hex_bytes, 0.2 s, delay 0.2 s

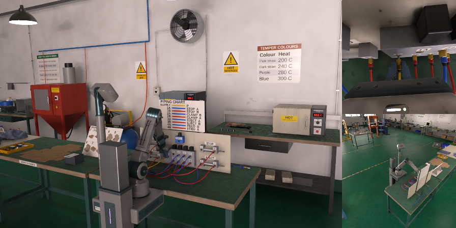R -62 716 2278, 23 88 41, 87 0 -49, 14. Base. Camera 1625, 0 16 99, 100 3 0

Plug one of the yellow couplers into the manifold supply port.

7EC8047F9800800800C81800800800
